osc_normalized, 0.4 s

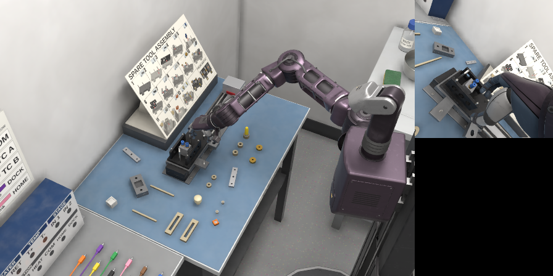R 576 -253 1004, 2 -13 -99, 98 -20 4, 43, tips 13 11 105, 20 66 105, 5 66 105, -8 34 55, -18 33 50. Base. Camera 265 920 2391, 16 -64 -75, -98 -22 -2

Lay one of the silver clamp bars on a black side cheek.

[-0.528, 0.169, -0.271, 0.093, 0.017, 0.171, 0.12, -0.005, -0.015, -0.001, 0.000, 0.011, 0.000, 0.000, 0.011, -0.001, 0.002, -0.001, 0.010, 0.000, 0.000, 0.000, 0.000, 0.000, 0.000]
